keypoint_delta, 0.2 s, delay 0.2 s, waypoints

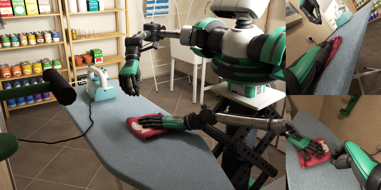R -34 395 976, 16 98 -14, -35 -8 -93, 0, tips 14 43 123, 22 52 126, 4 50 125, -12 51 122, -28 53 109. L 62 556 897, -43 89 17, 84 46 -31, 30, tips 56 -104 74, 27 -144 96, 4 -153 101, -18 -145 96, -40 -123 85. Base. Camera 1388, -1 38 92, 100 2 0

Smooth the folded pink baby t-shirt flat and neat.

R500500500t500502499i499497499m500499499r500500500l500500500 L500510500504502499497498502t499499500i500500500m500500500r500500500l500500500 B500500500
